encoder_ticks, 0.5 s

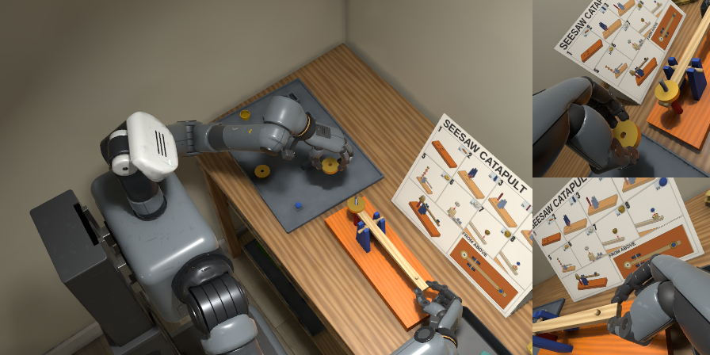R joints -10 52 11 103 106 -56 25, 509 -335 113, 2 93 -37, 97 -11 -23, 7, tips 17 29 123, 25 58 125, 6 45 63, -14 43 56. L joints 29 29 -34 129 30 -94 30, 502 42 189, -1 0 -100, -86 50 1, 36, tips 17 -19 123, 26 -71 125, 6 -72 124, -14 -42 56. Torso joints 635. Camera -1 -751 1562, 21 52 -83, 85 -52 -11
1932,2638,2169,3221,3258,1406,2335,7,17,29,123,25,58,125,6,45,63,-14,43,56,2380,2377,1663,3512,2393,976,2388,36,17,-19,123,26,-71,125,6,-72,124,-14,-42,56,635

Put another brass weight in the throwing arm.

1932,2638,2169,3222,3259,1405,2336,0,21,45,118,24,43,119,6,45,63,-13,43,56,2493,2280,1574,3415,2371,977,2422,21,18,-34,120,26,-64,124,6,-63,122,-13,-42,56,635
